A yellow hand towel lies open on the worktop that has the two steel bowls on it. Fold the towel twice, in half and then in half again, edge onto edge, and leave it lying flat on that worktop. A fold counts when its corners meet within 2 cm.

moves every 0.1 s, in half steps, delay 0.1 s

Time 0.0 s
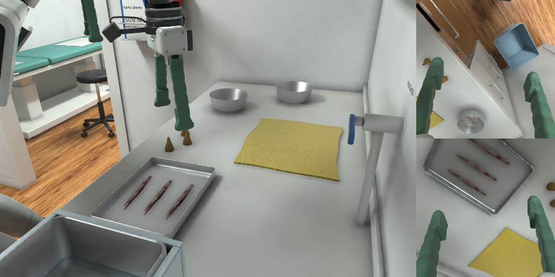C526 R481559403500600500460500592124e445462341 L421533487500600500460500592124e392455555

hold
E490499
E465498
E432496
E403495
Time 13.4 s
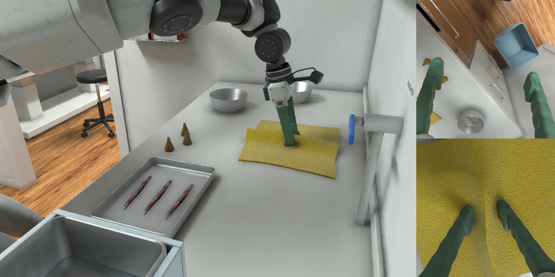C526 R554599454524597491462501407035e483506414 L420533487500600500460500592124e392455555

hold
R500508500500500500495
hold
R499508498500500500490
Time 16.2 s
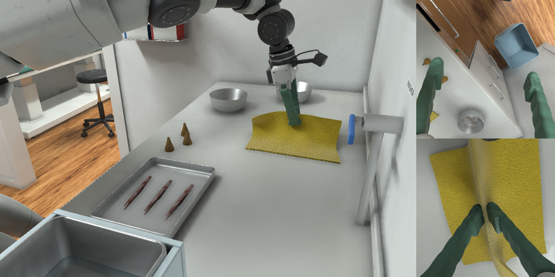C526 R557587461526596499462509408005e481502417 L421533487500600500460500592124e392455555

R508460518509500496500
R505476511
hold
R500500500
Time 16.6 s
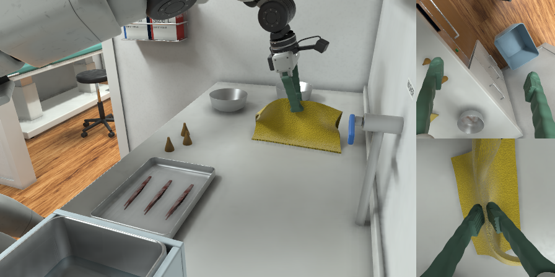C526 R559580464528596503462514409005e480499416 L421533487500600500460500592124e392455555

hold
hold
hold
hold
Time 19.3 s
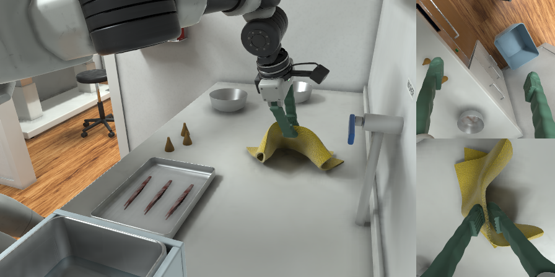C526 R546582425531593521458534416005e477503352 L421533487500600500460500592124e393455554

R480544448527502483500
R483536459538502478500
R487532468544504475500
R490528474543504473500
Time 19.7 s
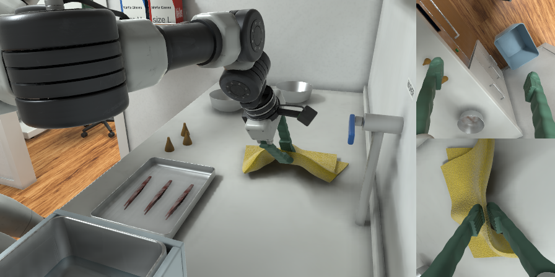C526 R542591415544582538462555426005e466515330 L421533487500600500460500592124e392455555

R491522476539502475500
R495512485527502483500
R499504494
hold
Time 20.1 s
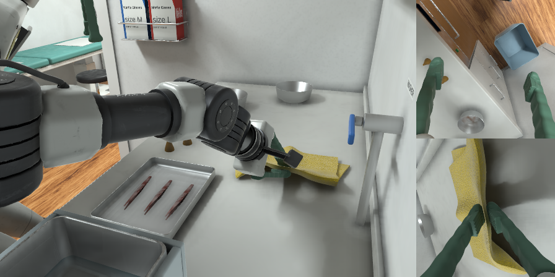C526 R540595411555564553470575441005e450525314 L420533487500600500460500592124e392455555

R501500502
hold
hold
R500500500
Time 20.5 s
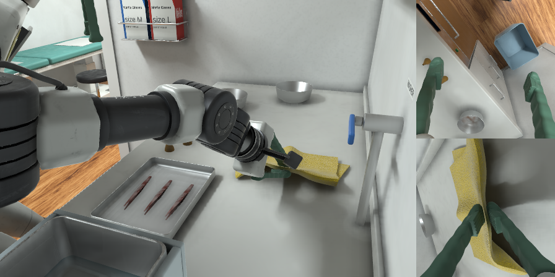C526 R540595411555564554470575441005e450525313 L421533487500600500460500592124e392455555

hold
hold
hold
hold
R502496504500500500515
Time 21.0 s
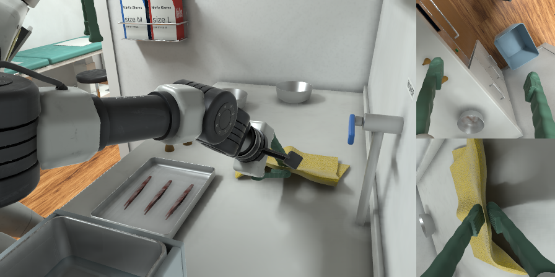C526 R540595411555564554470575441005e450525313 L421533487500600500460500592124e392455555

R504490509500500500529
R507486510
R503488507
R495488494
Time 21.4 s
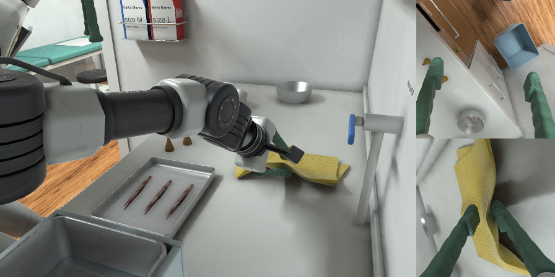C526 R541593413555564554470575441027e451525314 L421533487500600500460500592124e392455555

R484486479
R475480465
R473474462
R479458468
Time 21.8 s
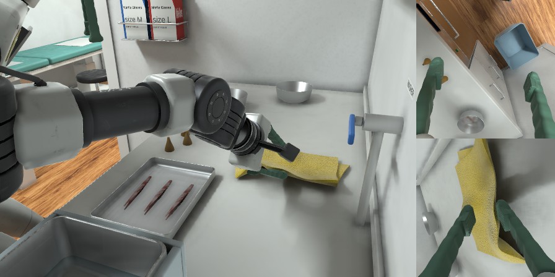C526 R537589408555564554470575441034e446525311 L421533487500600500460500592124e392455555

R482448480498496501508
R483456506490476507500
R482470528480452514513
R485480538475442518500e575460556
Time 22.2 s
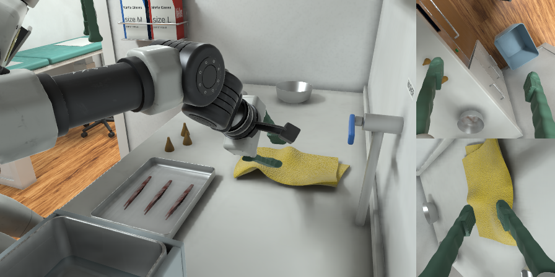C526 R533580406547568556475572435037e442524308 L420533487500600500460500592124e392455555

R486484535473440517510
R489486534472440511500
R493492532471440509506
R500494529468440506500
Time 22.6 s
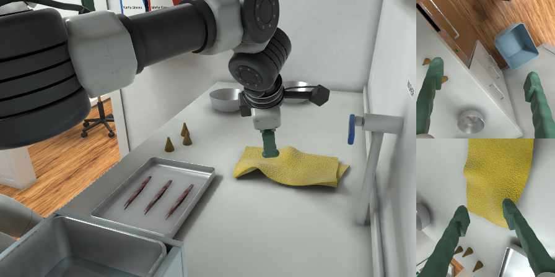C526 R530577413515582555502556417055e458515321 L421533487500600500460500592124e392455554

R507494525469440504506e576430626
R513494523469440499500e561416635
R520490519469440495505e547422639
R525490517469442490500e537434646
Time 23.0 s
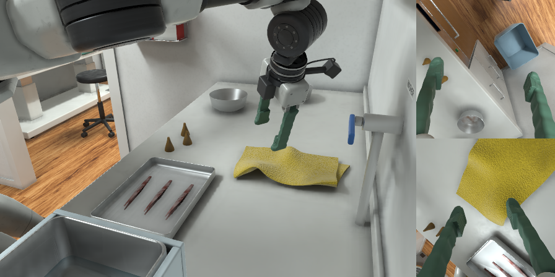C526 R532575417493592538539537416066e474501346 L421533487500600500460500592124e392455554

R529492515470442488506e526444647
R535492513473440484500e512448634
R536490512475440481506e501456610
R538490511476442478500
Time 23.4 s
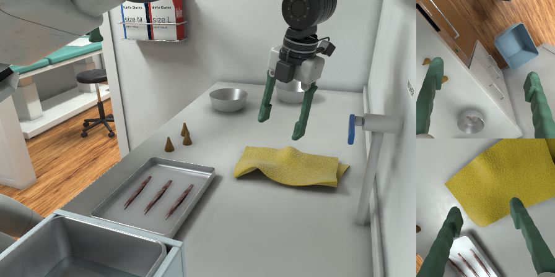C526 R539573420491599514575517436077e479489375 L421533487500600500460500592124e392455554

R538490511477446480500
R526496508485466487500
hold
R501502497499498498500
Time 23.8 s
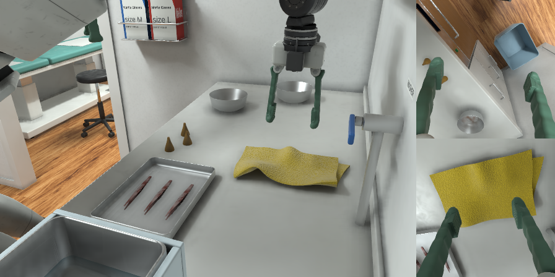C526 R545572422499600500592501461080e478484391 L421533487500600500460500592124e392455554

R499500498
R499502503500500500473
R495522518
R488546532500500500460
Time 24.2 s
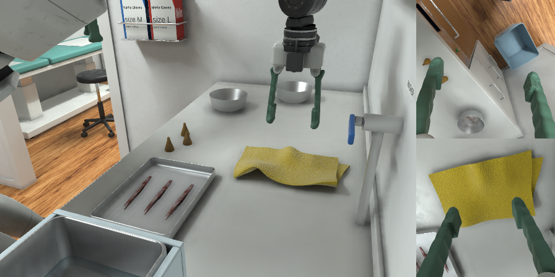C526 R545572423500600500592500462079e478484391 L421533487500600500460500592124e392455555

R487560535500500500460
R492564530502500499460
R497566526502500499460
R500562520502500499473
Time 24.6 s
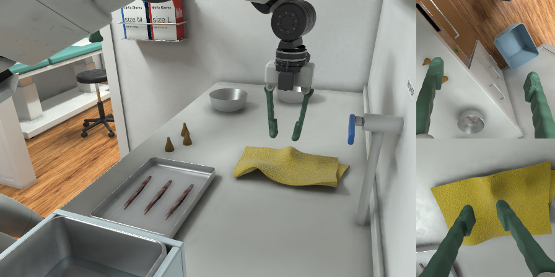C526 R542585429500600500592500462027e481489391 L421533487500600500460500592124e392455555

R504552514
R507540506
R511528499
R514520496499500498500
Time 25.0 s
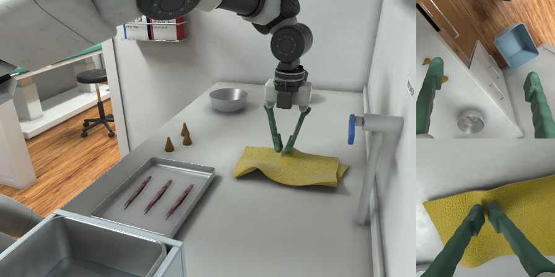C526 R544595432500600501592500462005e483496393 L421533487500600500460500592124e392455555

R517512494
R521508493e505520511
R523504492500500500500e507528515
R524504489
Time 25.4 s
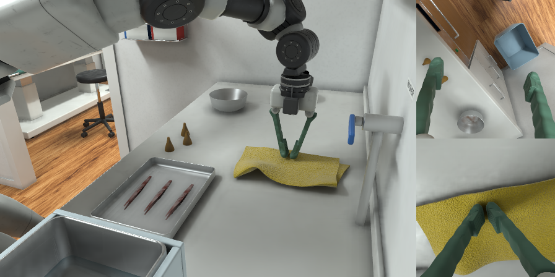C526 R547598430501600500592500462005e484500395 L421533487500600500460500592124e392455555

R526500490
R526496490500500500512
R520478491
R512460488499500498534
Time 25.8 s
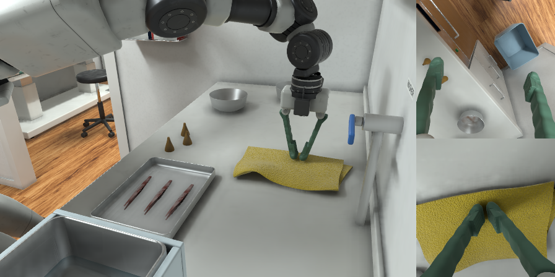C526 R553597428500600500592500462008e485504400 L421533487500600500460500592124e392455554

R504446489
R496438491500500500538
R487434491
R479434488500500500540
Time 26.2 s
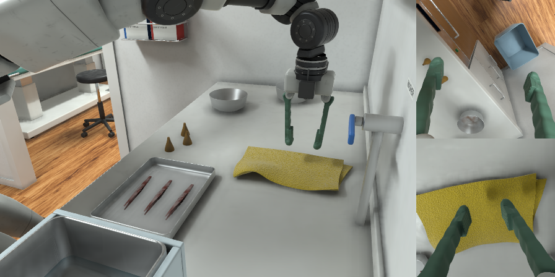C526 R553585426501600501592499462054e483499401 L421533487500600500460500592124e392455555

R470434483500500500529
R463438482
R474462488
R489488496
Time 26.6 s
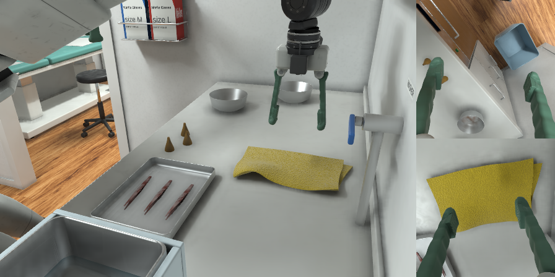C526 R547572423502600501592499462090e480487392 L421533487500600500460500592124e392455555

R500502500499500503500
hold
hold
R521506484506500499500
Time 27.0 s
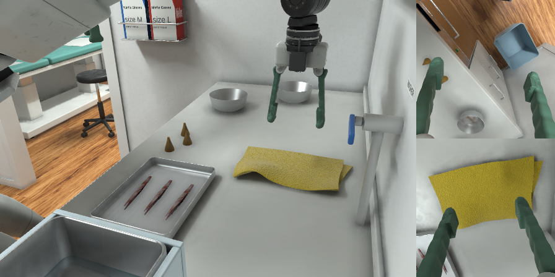C526 R546572423501600500592500462090e480486392 L421533487500600500460500592124e392455555

R544516471513500499497
R556528463519502498500
R556536465519502498496
R549544468517500499500
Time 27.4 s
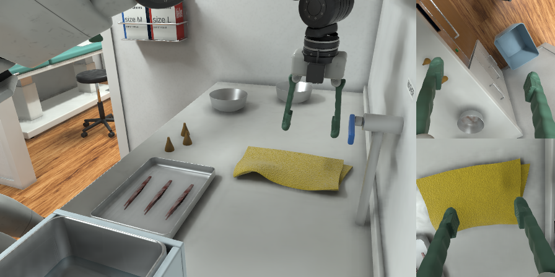C526 R555576417501599510592503461086e482491390 L421533487500600500460500592124e392455555

R540550477514500498500
R529554482510500498500
R522552485507500497500
R517550490505500497500
